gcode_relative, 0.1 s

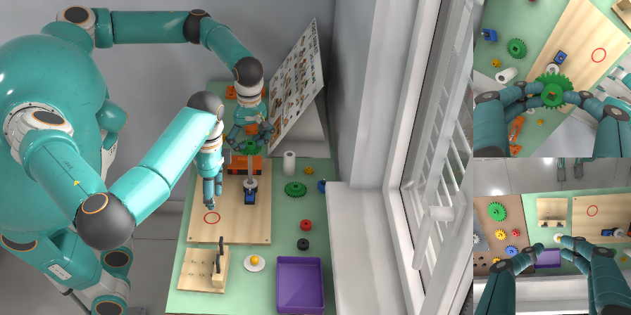R 397 -269 262, 0 0 -100, 13 99 0, 25, tips 0 -21 145, 12 21 146, -12 21 146. L 504 6 172, 1 0 -100, -92 -39 -1, 25, tips 0 23 129, 12 -19 130, -12 -19 131. Base. Camera 414 -1147 1114, 3 76 -65, 100 -7 -3

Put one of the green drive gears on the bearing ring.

T1 G91 G1 X0.0 Y0.0 Z0.0 A0.0 B0.0 C0.0 S25.3
T2 G91 G1 X0.1 Y0.5 Z-4.5 A0.3 B-0.2 C-0.3 S9.6
